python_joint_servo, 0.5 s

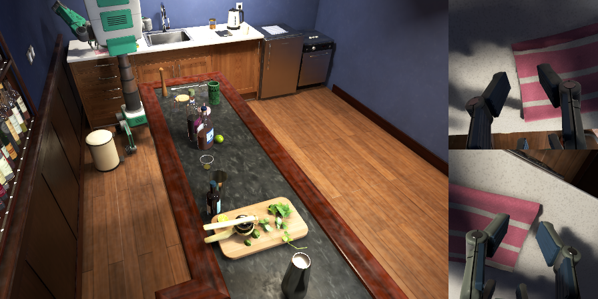R joints 90 -19 82 71 -87 -85 87, 391 184 974, 0 -5 -100, -5 100 -5, 33. L joints 122 20 36 102 -58 -46 -123, 504 188 971, 0 -5 -100, 5 -100 5, 34. Torso joints 384. Base. Camera -2947 513 2069, 69 -38 -62, -49 -87 -1
right.servo_j([1.579, -0.327, 1.438, 1.244, -1.521, -1.489, 1.519])
right.gripper.move(0.033)
left.servo_j([2.138, 0.350, 0.635, 1.779, -1.010, -0.806, -2.150])
left.gripper.move(0.034)
torso.move(0.384)
base.move(0.000, 0.000, 0.000)

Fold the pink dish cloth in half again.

right.servo_j([1.554, -0.345, 1.405, 1.224, -1.533, -1.451, 1.553])
left.servo_j([2.099, 0.337, 0.624, 1.768, -1.036, -0.776, -2.176])
